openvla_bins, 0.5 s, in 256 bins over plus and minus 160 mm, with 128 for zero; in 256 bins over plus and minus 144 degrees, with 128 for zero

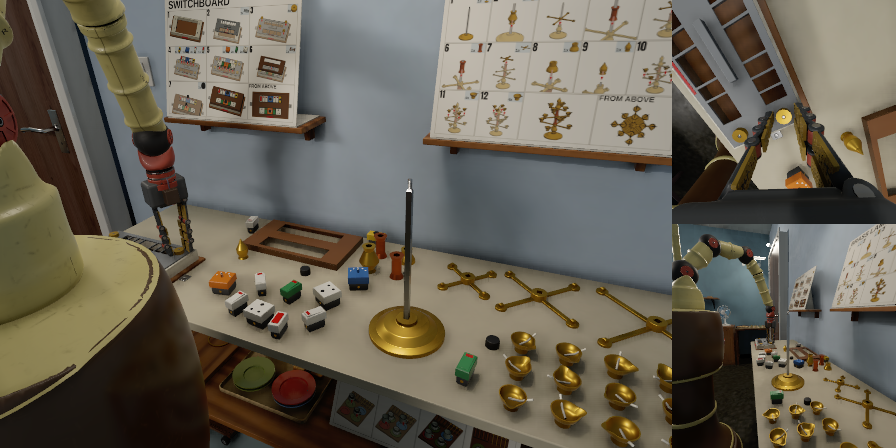R -402 53 1127, 5 90 44, 76 -32 56, 33. Base. Camera 593, -5 -89 -45

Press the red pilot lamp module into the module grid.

136 108 106 128 127 127 110 128 128 128
